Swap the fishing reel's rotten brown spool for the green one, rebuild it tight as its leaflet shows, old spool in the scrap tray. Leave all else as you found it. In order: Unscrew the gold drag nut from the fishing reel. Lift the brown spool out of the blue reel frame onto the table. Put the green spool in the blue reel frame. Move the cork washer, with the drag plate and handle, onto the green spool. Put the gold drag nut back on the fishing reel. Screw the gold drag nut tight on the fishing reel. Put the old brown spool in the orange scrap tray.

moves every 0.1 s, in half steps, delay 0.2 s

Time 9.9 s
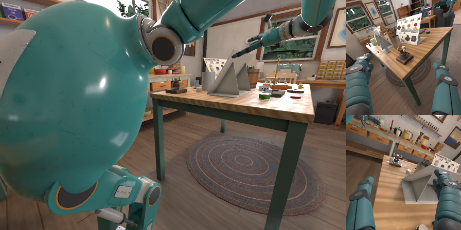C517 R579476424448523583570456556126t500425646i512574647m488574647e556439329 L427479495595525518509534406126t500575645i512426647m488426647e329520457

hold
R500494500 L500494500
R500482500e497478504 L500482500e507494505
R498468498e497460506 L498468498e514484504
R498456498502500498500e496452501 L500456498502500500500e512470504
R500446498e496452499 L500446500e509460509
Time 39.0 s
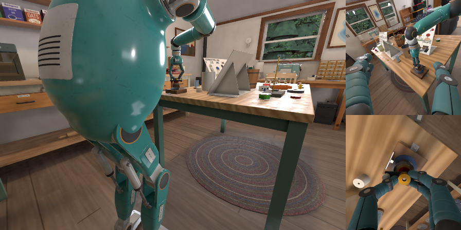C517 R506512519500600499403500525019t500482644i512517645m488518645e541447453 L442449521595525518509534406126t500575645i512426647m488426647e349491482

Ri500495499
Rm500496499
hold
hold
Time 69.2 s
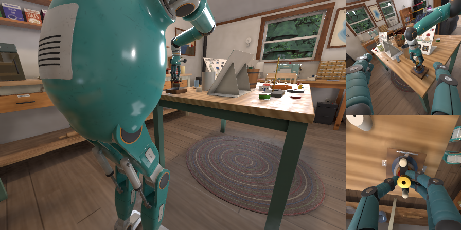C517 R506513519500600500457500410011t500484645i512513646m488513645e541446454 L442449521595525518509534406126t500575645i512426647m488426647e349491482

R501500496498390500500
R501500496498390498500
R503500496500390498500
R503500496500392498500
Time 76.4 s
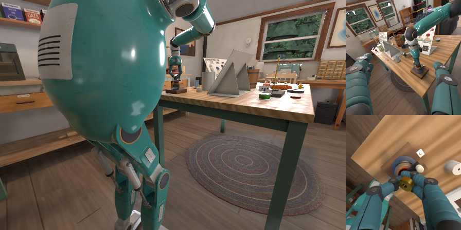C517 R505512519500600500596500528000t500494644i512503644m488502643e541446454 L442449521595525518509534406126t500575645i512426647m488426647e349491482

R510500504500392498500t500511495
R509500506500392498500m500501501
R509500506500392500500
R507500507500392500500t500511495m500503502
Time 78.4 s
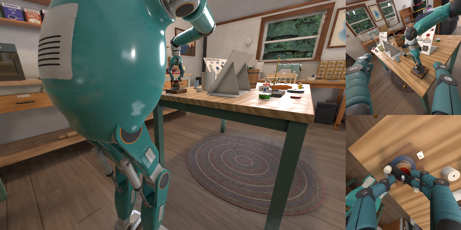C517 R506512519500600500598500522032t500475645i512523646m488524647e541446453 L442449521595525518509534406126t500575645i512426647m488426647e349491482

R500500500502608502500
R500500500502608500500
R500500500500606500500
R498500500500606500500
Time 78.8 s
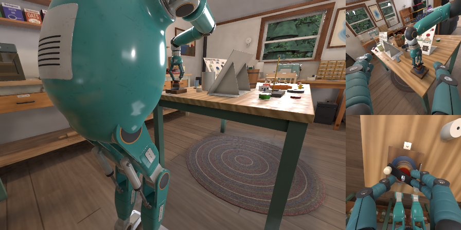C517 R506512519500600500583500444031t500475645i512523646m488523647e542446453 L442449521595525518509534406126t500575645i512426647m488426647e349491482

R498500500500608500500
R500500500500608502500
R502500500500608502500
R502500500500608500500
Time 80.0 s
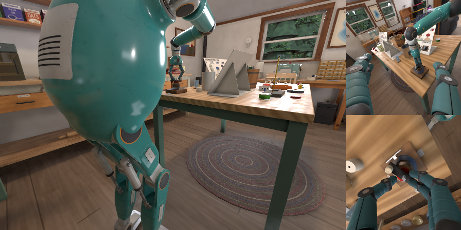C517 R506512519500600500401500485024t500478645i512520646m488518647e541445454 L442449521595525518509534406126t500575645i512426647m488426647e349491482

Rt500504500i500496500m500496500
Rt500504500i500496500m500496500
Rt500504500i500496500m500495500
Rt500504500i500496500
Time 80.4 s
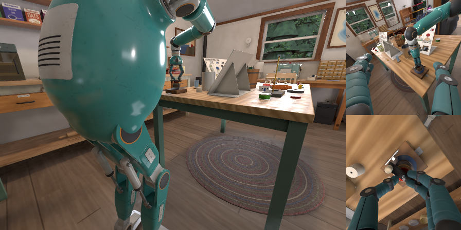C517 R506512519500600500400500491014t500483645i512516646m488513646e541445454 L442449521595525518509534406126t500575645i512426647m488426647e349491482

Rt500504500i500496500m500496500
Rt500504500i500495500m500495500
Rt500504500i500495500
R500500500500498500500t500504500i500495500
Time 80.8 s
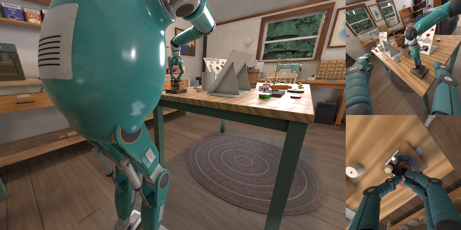C517 R506512519500600500400500490005t500488645i512511646m488508646e541445454 L442449521595525518509534406126t500575645i512426647m488426647e349491482

R500500500500466500500t500499500i500498500m500499500
R498500500500424500500t500503499i500499499m500498499
R498500500500400500500t500507496i500496497m500495497
R500500500500392500500t500512494i500493496m500491496
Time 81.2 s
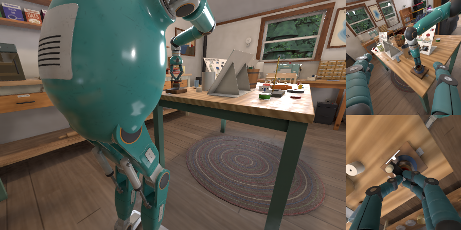C517 R506512519500600500402500480000t500490646i512506647m488505647e541445454 L442449521595525518509534406126t500575645i512426647m488426647e349491482

R498500500498390500500
R496498497498392500500t500511495i500495498
R496498497500392500500
R497498495500392500500
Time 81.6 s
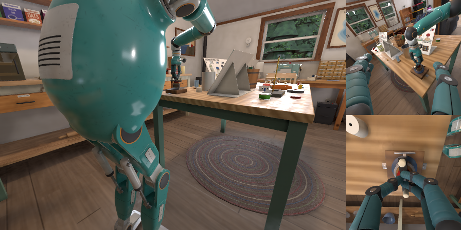C517 R506512519500600500446500416000t500492644i512502644m488499644e542445454 L442449521595525518509534406126t500575645i512426647m488426647e349491482

R497498495498392498500
R497500495498390498500
R499500494498390500500
R499500494498392500500
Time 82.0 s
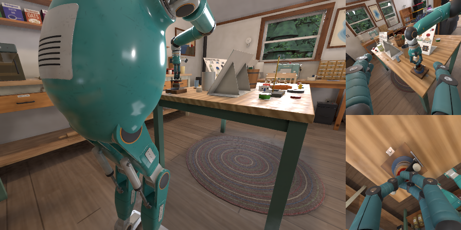C517 R506512519500600500525500403000t500492644i512501643m488495642e541445454 L442449521595525518509534406126t500575645i512426647m488426647e349491482

R503500494498392498500
R503502494498390498500
R505502495498392498500
R507502495500394500500m500499500
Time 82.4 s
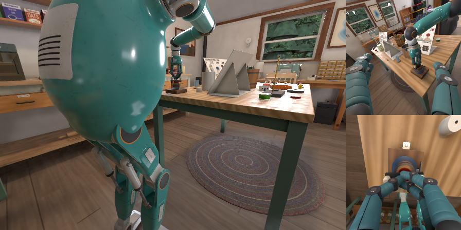C517 R505512519500600500588500453000t500492644i512501644m488496642e541445454 L442449521595525518509534406126t500575645i512426647m488426647e349491482

R509502495498392500500
R509502497498392498500
R508502499500392498500
R510500502500392498500
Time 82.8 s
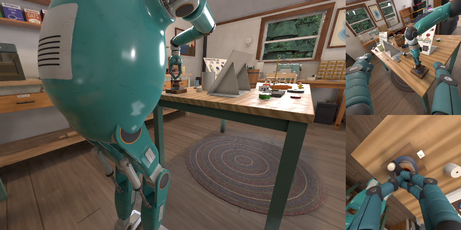C517 R505512519499600500594501534000t500493644i512501644m488496643e541446454 L442449521595525518509534406126t500575645i512426647m488426647e349491482

R510500502500392498500
R510500502500394498500
R510502504500392498500
R508502503500394498500i500496499
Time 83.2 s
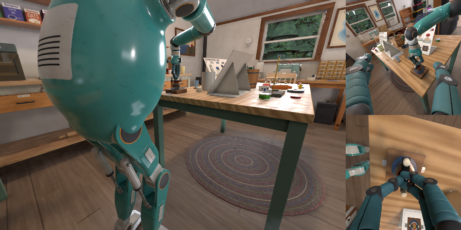C517 R505512518499600500538500592000t500493644i512501644m488496643e542446453 L442449521595525518509534406126t500575645i512426647m488426647e349491482

R507500505500426498500t500506497i500501500m500504501
R505500507500470498500t500495500i500510502m500515503
R505500507500498498500t500485501i500520503m500525504
R503502505500512500500t500483501i500520502m500526503
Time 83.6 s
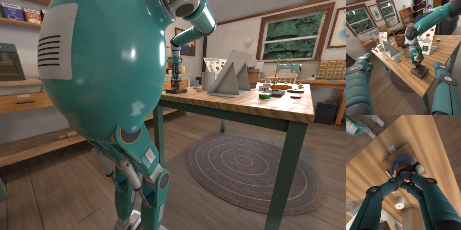C517 R506512518500600500468500595000t500493644i512501644m488496643e542446453 L442449521595525518509534406126t500575645i512426647m488426647e349491482

R500502500500544500500t500485501i500515501m500518502
R500500500502582500500t500493500
R500498500502600500500t500498500
R500500500500606502500t500501500m500501500
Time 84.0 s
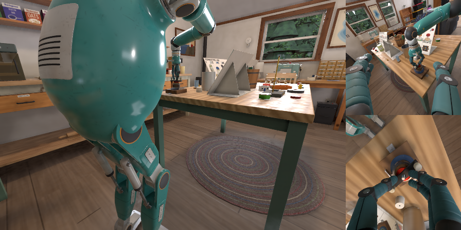C517 R506512519500600500480500598026t500477645i512520646m488520646e542446454 L442449521595525518509534406126t500575645i512426647m488426647e349491482

R500500500500606502500
R500502500500608500500
R500500500500608500500
R500500500500608500500
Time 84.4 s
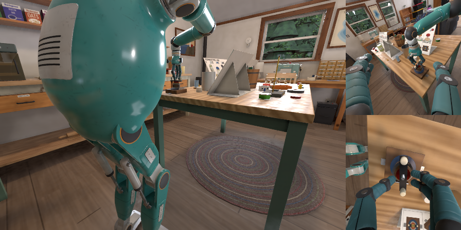C517 R506512519500600500556500583031t500475645i512524646m488523647e542446453 L442449521595525518509534406126t500575645i512426647m488426647e349491482

R500500500502608500500
R500500500502606500500
R502500498500606500500
R500500500500608502500
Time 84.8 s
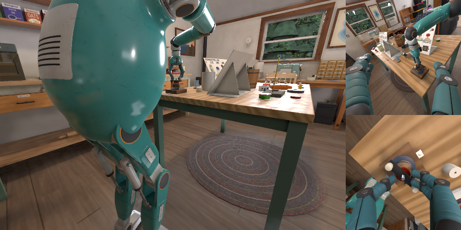C517 R506512519500600500599500515031t500475645i512524646m488523647e542446454 L442449521595525518509534406126t500575645i512426647m488426647e349491482

R498500500502606502500
R500502500500608500500
R502502500500608500500
R500500500500606500500
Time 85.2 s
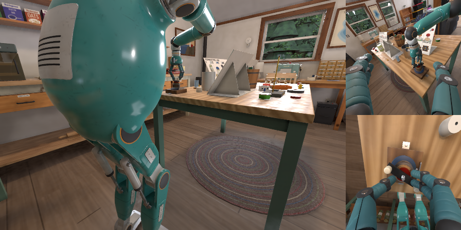C517 R506512519500600500579500439031t500475645i512524646m488523647e542446453 L442449521595525518509534406126t500575645i512426647m488426647e349491482

R500500500500606500500
R498500500502608500500
R500500500502608500500
R500500500500608502500
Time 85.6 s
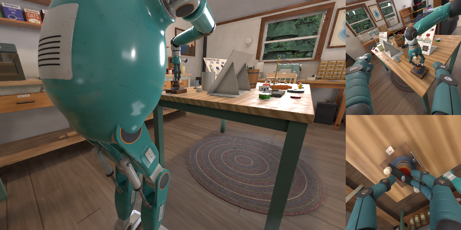C517 R506512519500600500509500400031t500475645i512524646m488523647e542446454 L442449521595525518509534406126t500575645i512426647m488426647e349491482

R500500500500606502500
R500500500500606500500
R500500500500606500500
R500500500500608500500
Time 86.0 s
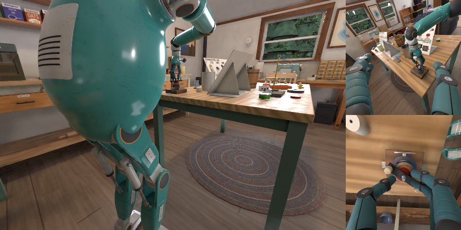C517 R506512519500600500433500426031t500475645i512524646m488523647e542446453 L442449521595525518509534406126t500575645i512426647m488426647e349491482

R500500500502608500500
R500500500502606500500t500501500i500499500m500498500e500492500
R500500500500608502500t500504500i500496500m500495500
R500500500500606502500
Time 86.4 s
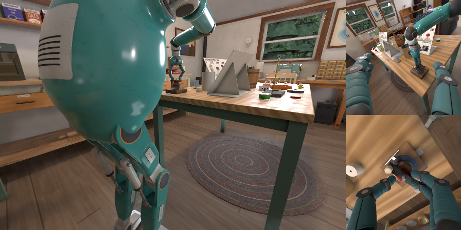C517 R506512519500600500400500498031t500475645i512524646m488523647e542446454 L442449521595525518509534406126t500575645i512426647m488426647e349491482

R500502500500574500500t500504500i500496500m500495500
R500500500500532500500t500504500i500496500m500495500
R500500500t500504500i500496500m500495500
Rt500504500i500496500m500495500
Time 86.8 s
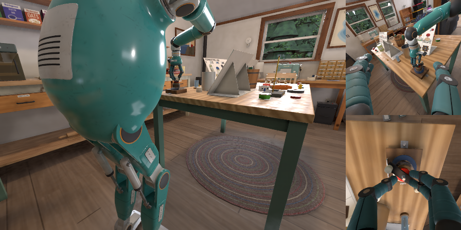C517 R506512519500600500423500564023t500479645i512520646m488519647e541445454 L442449521595525518509534406126t500575645i512426647m488426647e349491482

Rt500504500i500496500m500495500
Rt500504500i500496500m500495500
Rt500504500i500496500m500495500
Rt500504500i500496500m500495500
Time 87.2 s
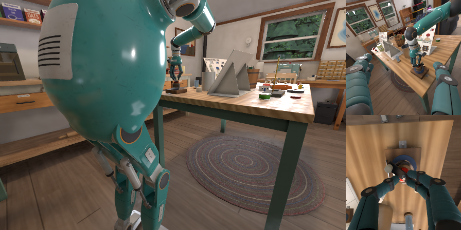C517 R506512519500600499426500567014t500484645i512516646m488514647e541445454 L442449521595525518509534406126t500575645i512426647m488426647e349491482

Rt500504500i500496500m500495500
Rt500504500i500496500m500495500
Rt500504500i500496500m500496500
R500500500500492500500t500499500i500496500
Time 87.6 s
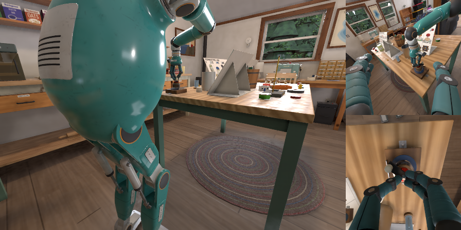C517 R506512519500600499425500567004t500488645i512511646m488508647e541445454 L442449521595525518509534406126t500575645i512426647m488426647e349491482

R500500500500454500500i500495500
R498500502500414500500t500502499i500499499m500498499
R500500500500394500500t500508497i500497498m500495498
R500500500500392500500t500513495i500494497m500492496
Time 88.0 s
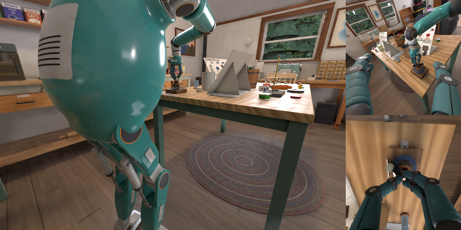C517 R506512518500600500416500555000t500489645i512507646m488504647e541445454 L442449521595525518509534406126t500575645i512426647m488426647e349491482

R498500500500392500500t500513494i500493497m500492496
R496500499500392498500m500493497
R494498499500390500500t500511495
R494498499498390500500t500510495
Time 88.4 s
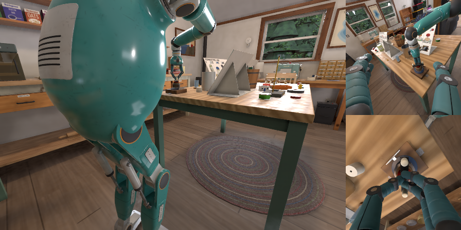C517 R507512519500600500403500477000t500493644i512503644m488498644e542445453 L442449521595525518509534406126t500575645i512426647m488426647e349491482

R494500497498390500500
R494500497500392500500t500511495i500496498
R495500495500392500500
R495500495498390498500
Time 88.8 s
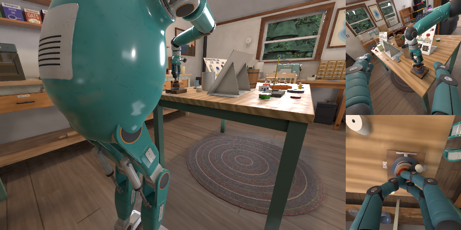C517 R507512519500600500451500413000t500494644i512502644m488495643e541445453 L442449521595525518509534406126t500575645i512426647m488426647e349491482

R497502493498390498500
R497502493498390500500
R499502494498392500500
R499502492498392498500
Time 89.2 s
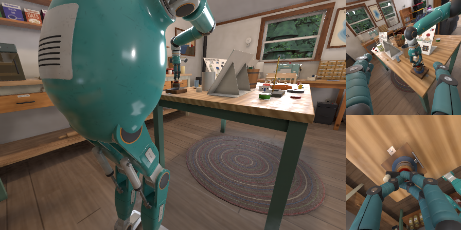C517 R506512519500600501531500405000t500493645i512502644m488495643e541445454 L442449521595525518509534406126t500575645i512426647m488426647e349491482

R501502492498392498500
R503502492498392498500
R505502493498392498500
R507502493498392498500m500499500
